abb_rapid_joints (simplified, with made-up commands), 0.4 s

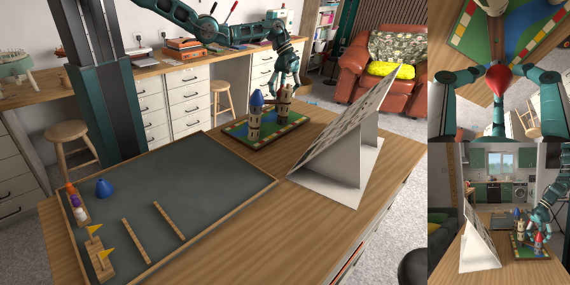R joints -44 51 44 -32 -71 -124, 545 374 102, 0 0 -100, -99 14 0, 49, tips 0 -33 152, 30 17 152, -27 15 152. Torso joints 720. Base. Camera 829 -546 470, -47 68 -56, 83 56 -2
MoveAbsJ [-44.2,50.9,43.7,-32.4,-70.7,-123.7], v10, fine, tool0;
g_MoveTo 49.2;
Set_thumb [0.0,-33.4,152.1];
Set_index [29.8,17.2,152.2];
Set_middle [-26.7,15.4,152.1];
Set_torso [720.2];
Set_base [0.0,0.0,0.0];

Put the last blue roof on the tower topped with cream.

MoveAbsJ [-44.2,50.8,44.8,-32.2,-71.5,-124.2], v20, fine, tool0;
g_MoveTo 56.1;
Set_thumb [0.0,-36.4,152.1];
Set_index [31.5,18.4,152.2];
Set_middle [-31.0,18.0,152.1];
